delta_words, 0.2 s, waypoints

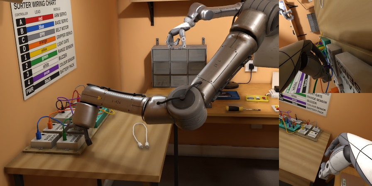R 179 302 1794, -7 94 -33, -98 0 21, 10, tips 17 32 122, 18 69 123, 7 47 81, -11 43 71. L -272 486 1250, -73 44 53, -58 3 -82, 0, tips 18 -39 123, 20 -61 124, 7 -49 67, -11 -47 60. Base. Camera 545, -1 28 96, 100 4 0

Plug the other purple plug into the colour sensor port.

R left 1 open 1t500500500i500500500m500500500r500500500 L left 1 down 13 tipaway 0 open 1t504471484i505527481m500500500r500500500 B500500500
